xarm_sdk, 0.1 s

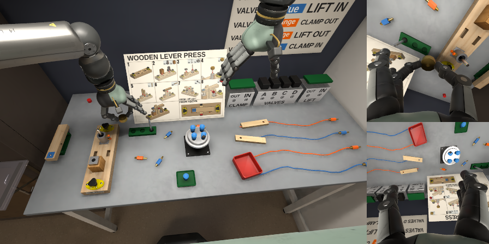R 535 -233 341, 0 0 -100, 0 100 0, 126, tips 0 -75 145, 23 74 147, 0 74 147, -23 74 147. L 587 187 137, 2 -5 -100, -38 93 -5, 24, tips 0 22 143, 23 -82 144, 0 -20 145, -23 -79 145. Base. Camera 131 -7 661, 61 -6 -79, -9 -100 0
right.set_servo_cartesian([534.9, -232.8, 341.1, 180.0, -0.1, 180.0])
right.set_gripper_position(850)
right.move_thumb(0.0, -75.3, 145.1)
right.move_index(23.0, 73.6, 146.7)
right.move_middle(0.0, 73.6, 146.7)
right.move_ring(-23.0, 73.6, 146.7)
left.set_servo_cartesian([587.2, 186.9, 136.9, -177.0, -0.1, -157.9])
left.set_gripper_position(160)
left.move_thumb(0.0, 21.8, 143.4)
left.move_index(23.0, -82.1, 143.7)
left.move_middle(0.0, -19.6, 145.2)
left.move_ring(-23.0, -79.4, 144.8)
base.move(0.0, 0.0, 0.0)

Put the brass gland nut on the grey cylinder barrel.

right.set_servo_cartesian([535.0, -232.9, 341.0, 180.0, -0.1, 180.0])
left.set_servo_cartesian([579.1, 213.7, 159.1, -177.4, 0.2, -136.1])
left.set_gripper_position(62)
left.move_thumb(0.0, -1.5, 133.9)
left.move_index(23.0, -82.5, 143.5)
left.move_middle(0.0, 15.9, 126.7)
left.move_ring(-23.0, -79.9, 144.5)
base.move(0.1, 0.0, 0.0)
